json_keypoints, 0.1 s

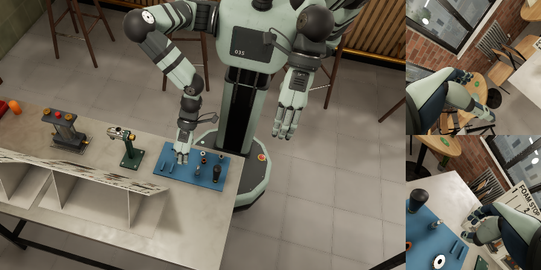R 478 -128 142, 0 -1 -100, 100 0 0, 26, tips 13 20 104, 20 59 105, 5 59 105, -9 34 55. L 552 113 551, 0 0 -100, -100 0 0, 81, tips 13 10 103, 18 -89 104, 3 -89 105, -11 -90 102. Base. Camera 1042 43 1126, -56 -12 -82, -27 96 4
{"right": {"points": [477.4, -127.2, 261.5, 454.7, -127.9, 141.5, 500.4, -127.9, 141.6], "thumb": [12.6, 20.4, 104.2], "index": [19.9, 58.7, 105.4], "middle": [5.2, 58.7, 105.1], "ring": [-8.6, 33.6, 55.4]}, "left": {"points": [551.9, 112.9, 671.5, 501.3, 113.2, 551.6, 601.9, 113.2, 551.4], "thumb": [12.6, 10.3, 103.3], "index": [17.8, -89.0, 104.3], "middle": [3.4, -89.5, 105.3], "ring": [-10.6, -90.1, 102.1]}, "base": [0.0, 0.0, 0.000]}

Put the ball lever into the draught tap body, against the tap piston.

{"right": {"points": [474.1, -96.2, 241.9, 451.5, -96.6, 121.8, 497.3, -96.7, 121.9], "thumb": [12.6, 20.0, 104.2], "index": [20.1, 58.7, 104.8], "middle": [5.2, 58.9, 105.2], "ring": [-8.6, 33.6, 55.6]}, "left": {"points": [551.6, 114.1, 671.5, 501.0, 114.3, 551.7, 601.6, 114.3, 551.4]}, "base": [-0.2, -0.1, 0.000]}
